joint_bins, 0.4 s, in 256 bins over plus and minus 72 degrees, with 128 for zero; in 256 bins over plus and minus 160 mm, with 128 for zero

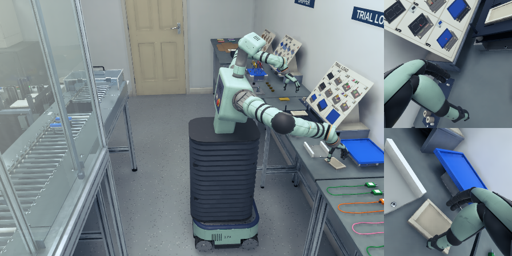R joints 52 97 -61 111 86 -37 34, 494 -387 33, 1 0 -100, 96 26 1, 68, tips 13 -1 104, 18 80 105, 4 80 105. L joints 78 99 -67 122 107 -54 28, 473 289 142, -1 0 -100, -85 53 1, 66, tips 12 0 105, 18 -79 106, 4 -78 105. Torso joints 210. Base. Camera -231 -1599 877, 1 88 -47, 100 -3 -3

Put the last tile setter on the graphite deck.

125 125 127 126 122 131 130 216 128 128 128 128 128 128 128 128 128 128 128 128 128 128 128 128 208 128 128 128 128 128 128 128 128 128 128 128 128 128
